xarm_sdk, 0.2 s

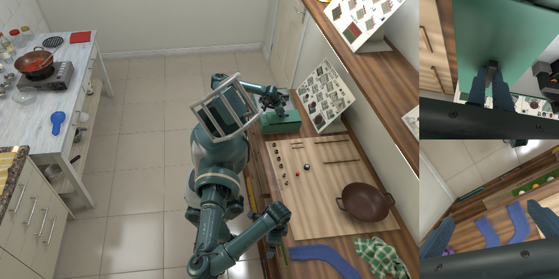R 271 -366 297, 0 0 -100, 0 100 0, 110. L 344 509 118, 46 13 -88, -26 97 1, 11. Base. Camera 139 -852 1390, -12 65 -75, 99 16 -1
right.set_servo_cartesian([270.9, -365.6, 296.8, 180.0, 0.0, -180.0])
right.set_gripper_position(850)
left.set_servo_cartesian([343.6, 509.2, 117.6, 179.7, 28.6, -165.0])
left.set_gripper_position(87)
base.move(0.0, 0.0, 0.0)

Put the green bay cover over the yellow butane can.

right.set_servo_cartesian([270.7, -365.7, 296.9, 180.0, 0.0, -180.0])
left.set_servo_cartesian([342.8, 508.3, 117.7, 181.3, 27.9, -164.2])
left.set_gripper_position(43)
base.move(0.0, 0.2, 0.0)
